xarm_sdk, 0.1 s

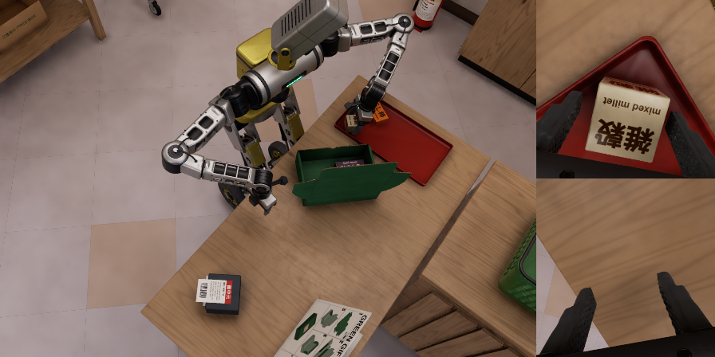R 336 -335 872, 0 0 -100, 100 0 0, 60. L 283 208 837, -12 -17 -98, -81 58 0, 82. Base. Camera 817 -807 2448, -31 32 -90, 65 76 5
right.set_servo_cartesian([335.9, -334.9, 871.6, -179.8, 0.0, 89.9])
right.set_gripper_position(467)
left.set_servo_cartesian([282.9, 208.3, 836.7, -179.9, -11.7, -125.8])
left.set_gripper_position(630)
base.move(0.0, 0.0, 0.0)

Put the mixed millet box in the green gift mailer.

right.set_servo_cartesian([336.1, -334.9, 871.3, -179.8, 0.0, 89.9])
left.set_servo_cartesian([283.0, 208.3, 837.7, -179.8, -11.7, -125.8])
left.set_gripper_position(375)
base.move(-0.1, -0.1, 0.0)
